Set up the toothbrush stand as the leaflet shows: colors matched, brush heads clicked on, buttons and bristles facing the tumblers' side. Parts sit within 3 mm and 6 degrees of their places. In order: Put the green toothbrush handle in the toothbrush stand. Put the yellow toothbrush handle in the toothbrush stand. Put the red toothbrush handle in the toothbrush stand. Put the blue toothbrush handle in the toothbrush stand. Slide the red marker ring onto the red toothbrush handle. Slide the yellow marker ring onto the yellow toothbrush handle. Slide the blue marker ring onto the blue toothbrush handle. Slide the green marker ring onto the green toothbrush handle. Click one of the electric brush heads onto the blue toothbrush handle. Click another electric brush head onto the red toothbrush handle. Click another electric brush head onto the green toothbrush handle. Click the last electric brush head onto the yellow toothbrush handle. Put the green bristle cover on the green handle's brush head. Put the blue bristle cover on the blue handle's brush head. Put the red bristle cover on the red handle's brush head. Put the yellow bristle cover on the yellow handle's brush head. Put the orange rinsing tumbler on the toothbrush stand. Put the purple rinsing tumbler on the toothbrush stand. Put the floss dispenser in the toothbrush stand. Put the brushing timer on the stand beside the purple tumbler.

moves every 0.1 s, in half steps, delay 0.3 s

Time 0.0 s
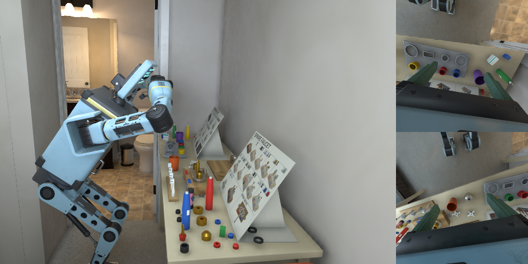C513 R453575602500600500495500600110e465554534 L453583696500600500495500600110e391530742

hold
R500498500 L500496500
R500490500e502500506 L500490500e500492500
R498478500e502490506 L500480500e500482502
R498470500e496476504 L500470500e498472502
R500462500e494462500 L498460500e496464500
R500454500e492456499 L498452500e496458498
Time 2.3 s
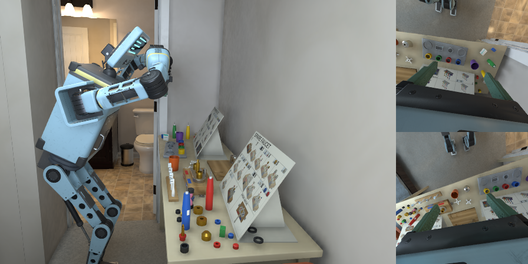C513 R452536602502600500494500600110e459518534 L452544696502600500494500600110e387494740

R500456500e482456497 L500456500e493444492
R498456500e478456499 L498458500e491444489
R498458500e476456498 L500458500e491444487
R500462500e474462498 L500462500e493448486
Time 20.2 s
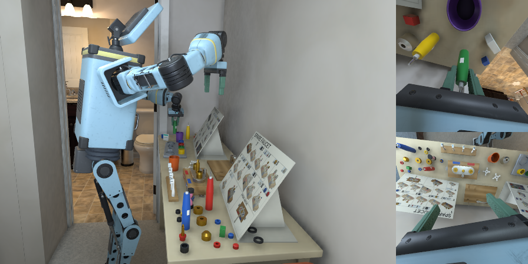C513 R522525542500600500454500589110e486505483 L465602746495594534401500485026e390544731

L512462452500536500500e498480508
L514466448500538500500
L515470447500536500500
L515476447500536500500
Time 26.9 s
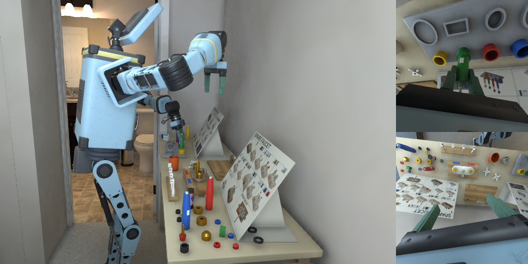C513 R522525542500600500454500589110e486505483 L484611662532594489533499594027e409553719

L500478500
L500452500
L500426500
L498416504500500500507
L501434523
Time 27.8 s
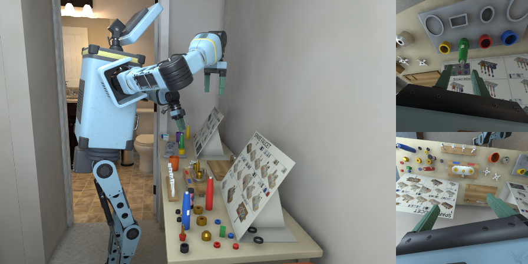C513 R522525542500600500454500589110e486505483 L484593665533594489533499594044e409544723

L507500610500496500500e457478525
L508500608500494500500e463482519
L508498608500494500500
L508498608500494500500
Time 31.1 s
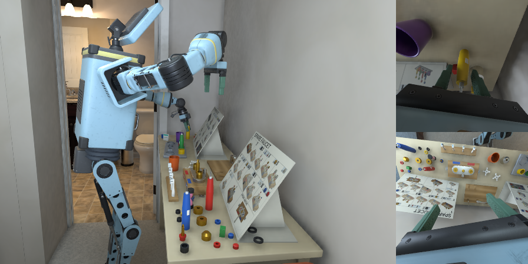C513 R522525542500600500454500589110e486505483 L491615751534594494519499598044e403545726

hold
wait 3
L500476500
L500448500500498500500
L502416501500494500500
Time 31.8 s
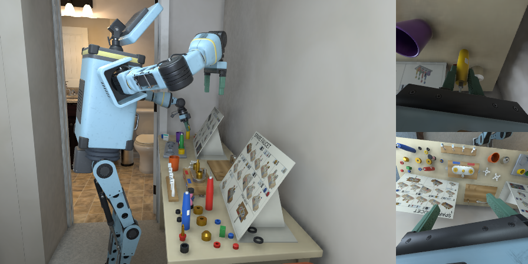C513 R522525542500600500454500589110e486505483 L491615751534594494519499598026e403545726

L500402500499490502500e485454519
L500392500500488500500e487448520
L501390498500488500500
L501392489500488500500
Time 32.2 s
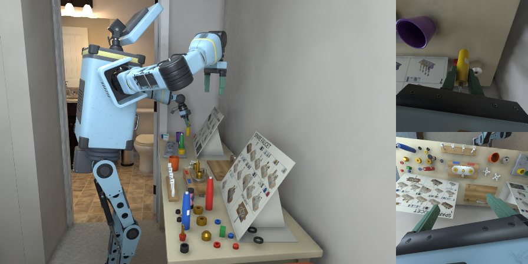C513 R522525542500600500454500589110e486505483 L491602751534594495516499599026e399539729

L501396476499488502500
L499414450499488502500
L497438424500486500500
L496466405500486500500
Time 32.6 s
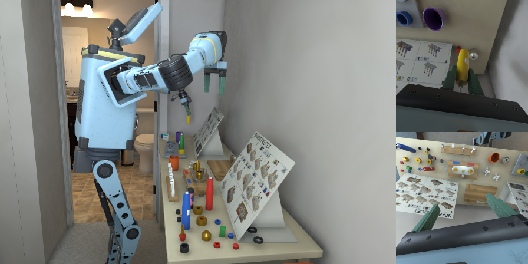C513 R522525542500600500454500589110e486505483 L491578749534594499507499600026e397529732

L495486393498488499500e496494503
L496498392498488499500
L497498394498488499500
L496500392499490502500
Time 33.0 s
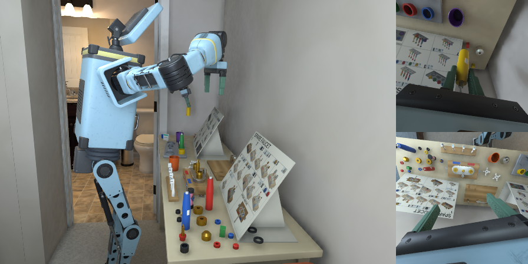C513 R522525542500600500454500589110e486505483 L490567732534594502496499600026e395526733

L496502392499490502500
L495502391500488500500
L494502392500488500500e543502482
L494500392498490499500e551500477
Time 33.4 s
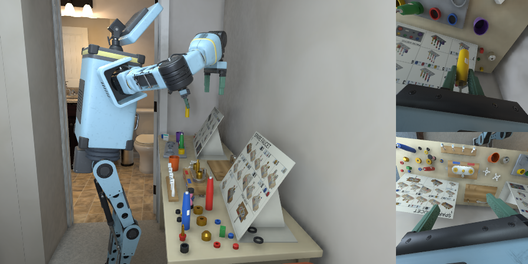C513 R522525542500600500454500589110e486505483 L490567712534594504489499599026e398527732

L495500393498490499500e556504471
L496500392499488502500e563506463
L497500390499488502500e569504455
L496502392500488500500
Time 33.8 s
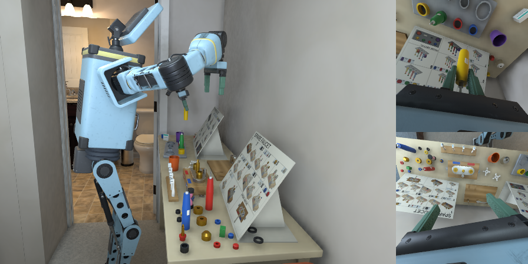C513 R522525542500600500454500589110e486505483 L488567686534594508480500598026e410529727

L494508395500488500500
L493524401500486500500
L495548411500486500500
L497576437498486499500
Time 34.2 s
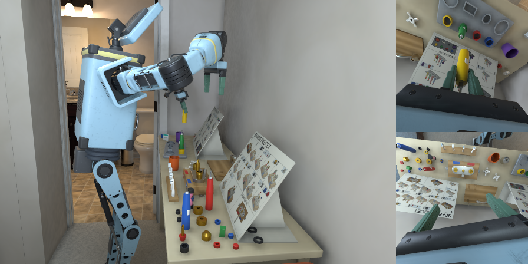C513 R522526542500600500454500589110e486505483 L487567665533594510472499596026e421529719

L499594463498488499500e511548470
L499604486500488500500
L501602498500488500500
L499584502
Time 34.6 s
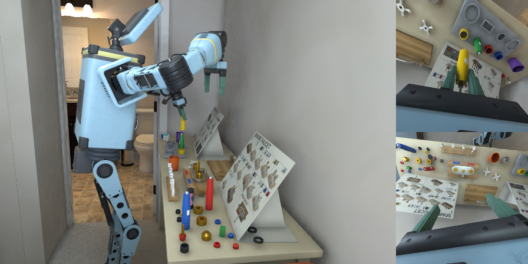C513 R522526542500600500454500589110e486505483 L486580646532594514461500592026e432539706

L499558502
L499528502
L500510500
hold
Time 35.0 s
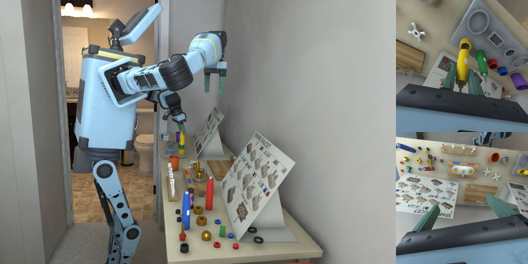C513 R522525542500600500454500589110e486505483 L486600645530594516455500589026e430548703

hold
hold
L500498500500498500500
hold
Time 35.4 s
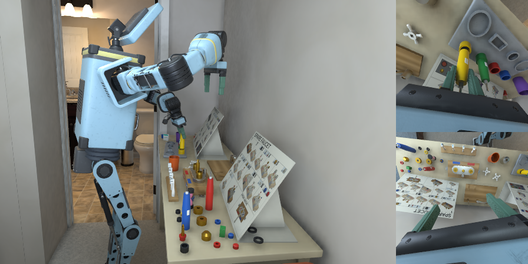C513 R522525542500600500454500589110e486505483 L486602645531594516455500589026e430549703

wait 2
L498502499
L497506501
L497510501501500498500
L497512501
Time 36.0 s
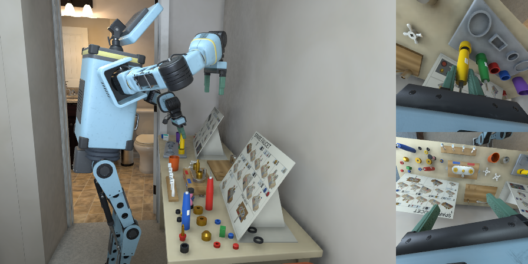C513 R522525542500600500454500589110e486505483 L486602645530594516454500589026e430549703

L498512499
L500510500
L500510500
L500500500
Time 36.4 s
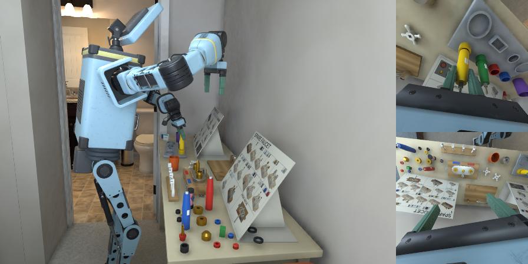C513 R522525542500600500454500589110e486505483 L485604645531594516454500589026e429550703

hold
hold
hold
hold
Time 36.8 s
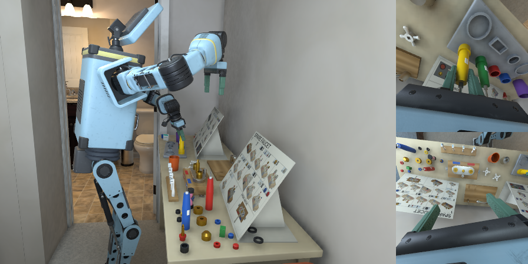C513 R522526542500600500454500589110e486505483 L485605645531594516454500589026e429551703

hold
L502498501
L501498503498502499500
L501498503498504499500
L501506503
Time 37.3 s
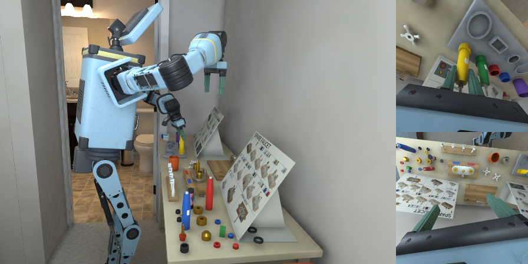C513 R522525542500600500454500589110e486505483 L485604645531594516454500589026e429550703

L500510500
L500514500
L500512500
L500510500
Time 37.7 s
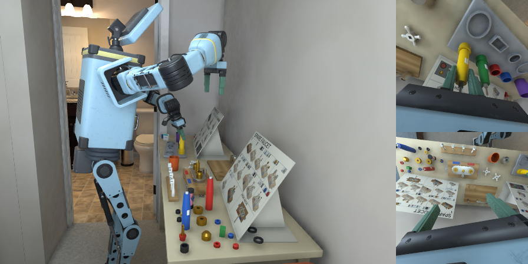C513 R522525542500600500454500589110e486505483 L486605646531594515456501590026e428551704

L500510500
L502510501
L502512501
L499512502
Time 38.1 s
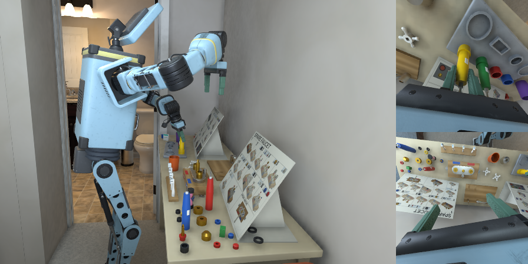C513 R522525542500600500454500589110e486505483 L486608646532594515456500590026e428552703

L499512502500500500500
L500510500
L500508500
L500500500
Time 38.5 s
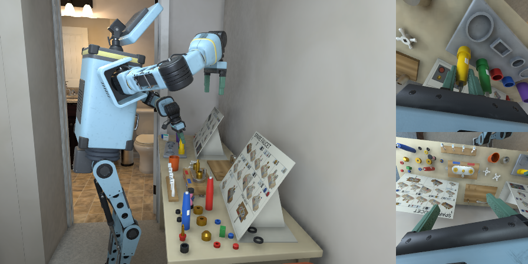C513 R522525542500600500454500589110e486505483 L486610646531594515456501590026e428553703

hold
hold
hold
hold
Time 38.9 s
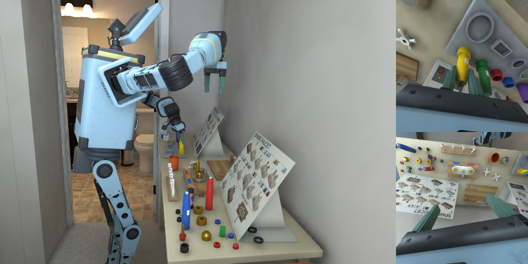C513 R522526542500600500454500589110e486505483 L486610646531594515456501590026e427553703

hold
L502500501500500500514
L502500501500500500511
hold
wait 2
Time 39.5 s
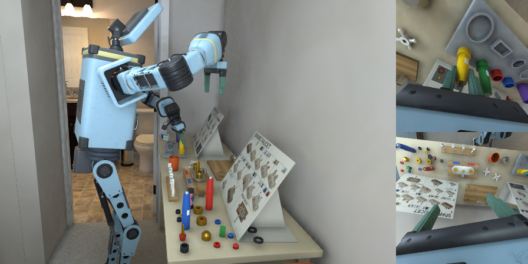C513 R522525542500600500454500589110e486505483 L486611646531594515456501590038e427553703

hold
hold
L500476500
L500448500
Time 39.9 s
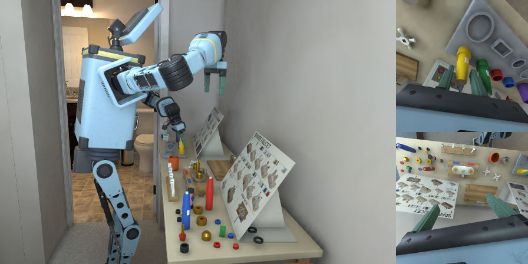C513 R522525542500600500454500589110e486505483 L486611646531594515456501590037e427553703

L500418500
L497406501
L499414502e516456508
L500440500e513464505
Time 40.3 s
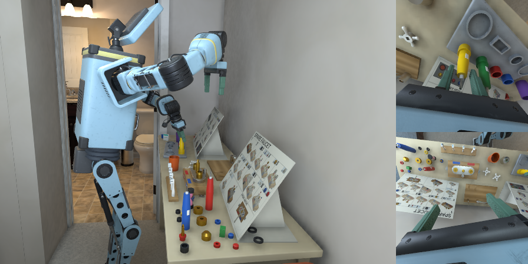C513 R522525542500600500454500589110e486505483 L486603646531594515456501590037e429550704

L500470500
L500490500
hold
hold
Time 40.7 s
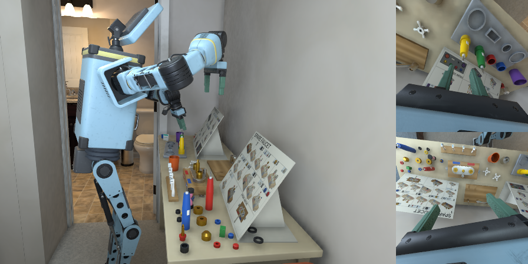C513 R522525542500600500454500589110e486505483 L486587646531594515456501590037e431542705

hold
B500498497
B501495493
B501492488
B501488483
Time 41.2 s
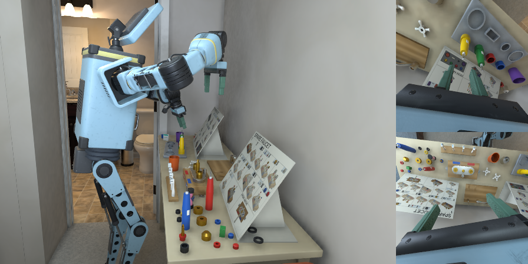C513 R522525542500600500454500589110e485505483 L486587646531594515456501590037e432542705

B502484478
B502481473
B502478468
B503475464
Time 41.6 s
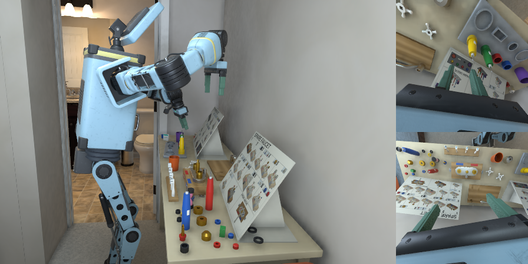C513 R521525532500600500458500591110e483505474 L491587637532594513461501592037e439542699

B503473461
B503470457
B503468454
B503466451
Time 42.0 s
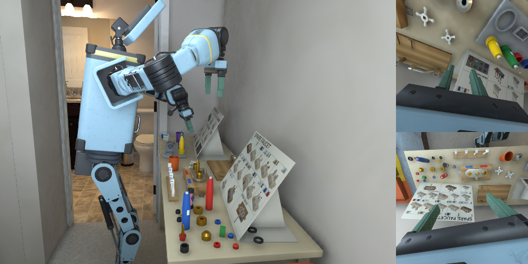C513 R520525510500600500468500595110e475505457 L500587619533594510470501596037e455542685

B503464449
B503463446
B503462445
B504461444
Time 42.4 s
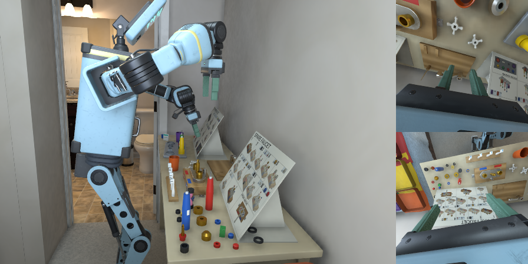C513 R513525481500600500482500598110e461505435 L509587591534594505485501599037e475542663

B504460443
B503460443
B503461443
B503461444
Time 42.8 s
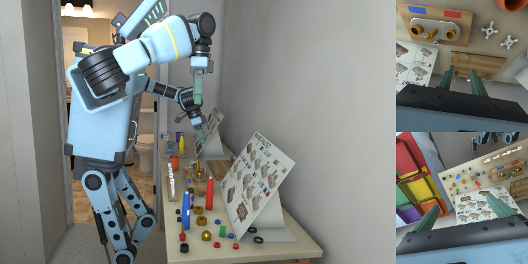C513 R502525453500600500497500600110e447505418 L515587562534594500499501600037e489542643

B503462445
B503463447
B503464449
B503466451
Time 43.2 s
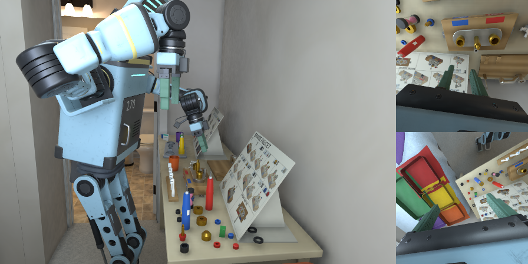C513 R485525422500600500514500599110e424505397 L516587528534594494516501599037e504542612

B503469454
B503471458
B503473462
B503476465
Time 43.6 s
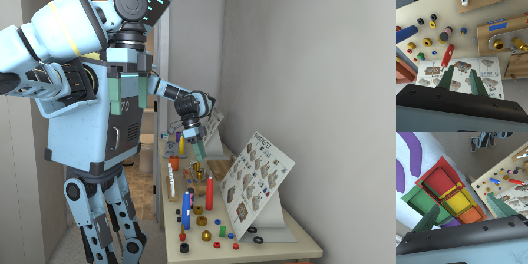C513 R465526398500600500529500596110e401505382 L511587498533594489531500595037e513542582

B503479469
B502482474
B501485479
B501488484
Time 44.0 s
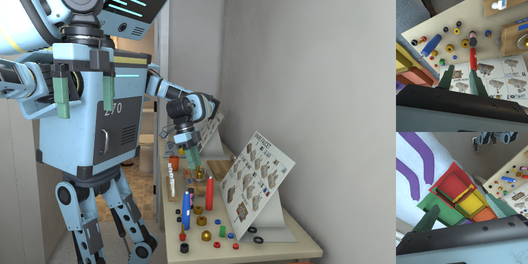C513 R448526382500600500539500592110e382505373 L506587476531594485541500591037e517542558

B501492488
B501496493
hold
hold
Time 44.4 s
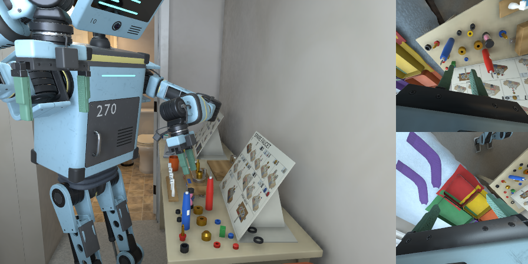C513 R438526374500600500545500589110e369505369 L501587464530594483547500588037e517542543

hold
hold
hold
L513496513500504500507
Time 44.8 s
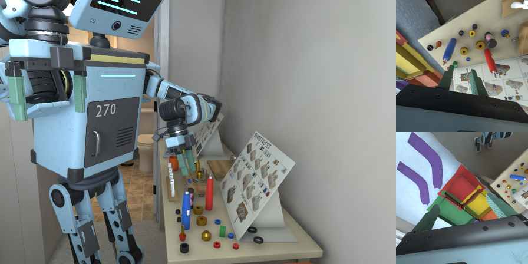C513 R437525374500600500545500589110e368505369 L501587464530594483547501588037e517542542

L530492530500510500500
L552492550500516500500
L566498565500522500500
L571504570502524499500
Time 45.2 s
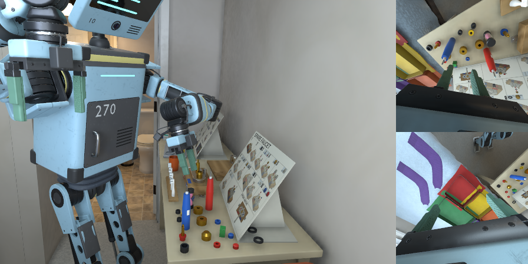C513 R437526374500600500545500589110e368505369 L504586466530594482550501586044e519542547

L563508564502524499500
L545520545e499492565
L526530525500504500500
L512522510
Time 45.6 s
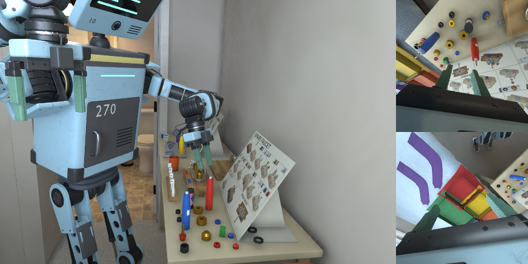C513 R437525374500600500545500589110e368505369 L516586479527594478563500578044e521540563

L504510504
L501500502500500500500
L500500500
hold
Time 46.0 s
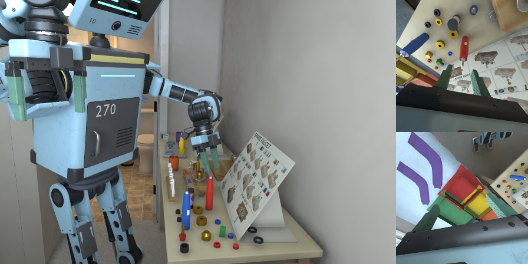C513 R437525374500600500545500589110e368505369 L522590484526594477566500575044e520539572

hold
L499516498
L499534498
L499552498
L500560500
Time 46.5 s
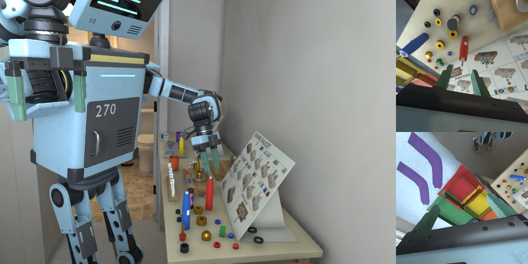C513 R437525374500600500545500589110e368505369 L522591484526594477566500575044e520540572

L500554500
L500540500
L498530501500500500500
L499524503
